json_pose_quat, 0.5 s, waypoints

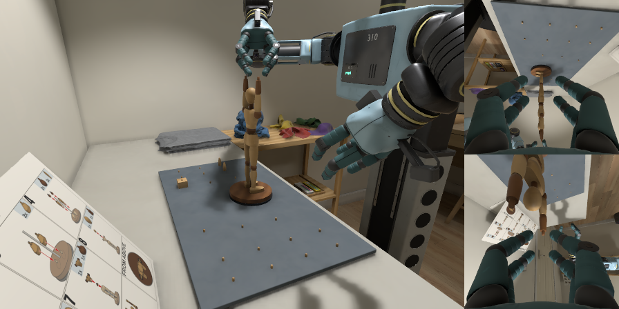R 448 55 1160, 17 66 -73, -97 25 0, 23, tips 19 -20 131, 19 20 131, -19 20 131, -19 -19 131. L 382 321 1005, 17 -65 -74, 97 24 0, 41, tips 18 28 131, 19 -29 131, -19 -28 131, -19 28 131. Base. Camera 634 685 1165, -18 -93 -34, -98 19 -2
{"right": {"position": [0.448, 0.055, 1.160], "rotation": [0.289, -0.570, 0.736, 0.223], "gripper": 0.023, "thumb": [0.019, -0.020, 0.131], "index": [0.019, 0.020, 0.131], "middle": [-0.019, 0.020, 0.131], "ring": [-0.019, -0.019, 0.131]}, "left": {"position": [0.382, 0.321, 1.005], "rotation": [0.286, 0.575, 0.734, -0.221], "gripper": 0.041, "thumb": [0.018, 0.028, 0.131], "index": [0.019, -0.029, 0.131], "middle": [-0.019, -0.028, 0.131], "ring": [-0.019, 0.028, 0.131]}, "base": [0.000, 0.000, 0.000]}

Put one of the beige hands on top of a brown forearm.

{"right": {"position": [0.466, -0.050, 1.146], "rotation": [0.274, -0.461, 0.831, 0.150], "gripper": 0.024, "thumb": [0.019, -0.019, 0.131], "index": [0.019, 0.019, 0.131], "middle": [-0.019, 0.019, 0.131]}, "left": {"position": [0.382, 0.320, 1.005], "rotation": [0.285, 0.575, 0.734, -0.221], "thumb": [0.018, 0.029, 0.131]}}
